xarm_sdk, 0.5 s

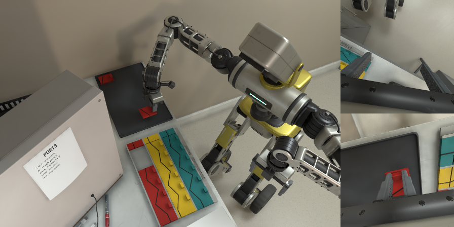R 312 -383 63, 3 -1 -100, 31 95 0, 21. L 309 209 197, 0 0 -100, 0 100 0, 110. Base. Camera 872 309 1176, -42 -44 -80, -72 69 1
right.set_servo_cartesian([311.9, -383.2, 63.1, 179.8, 1.7, 161.9])
right.set_gripper_position(161)
left.set_servo_cartesian([309.0, 208.6, 197.0, -180.0, 0.1, -180.0])
left.set_gripper_position(850)
base.move(0.0, 0.0, 0.0)

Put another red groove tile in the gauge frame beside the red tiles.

right.set_servo_cartesian([402.1, -298.8, 64.8, 179.8, 4.7, 161.0])
right.set_gripper_position(0)
left.set_servo_cartesian([309.3, 208.6, 196.8, -180.0, 0.1, -180.0])
